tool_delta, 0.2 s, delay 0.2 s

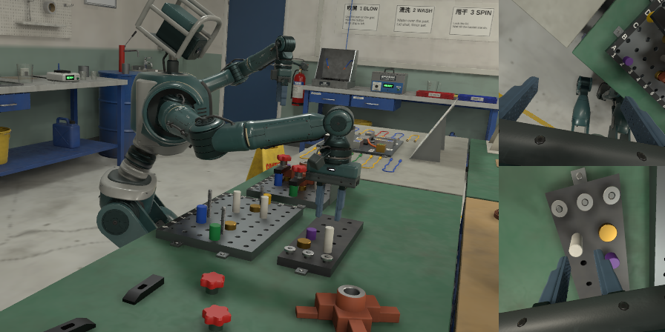R 201 358 1072, -1 100 1, -91 -1 41, 32. L 133 204 1920, 0 100 0, 8 0 -100, 110. Base. Camera 467, 2 24 97, 100 -7 0

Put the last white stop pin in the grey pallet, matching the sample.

R503493537501501500500 L500500500 B500500500
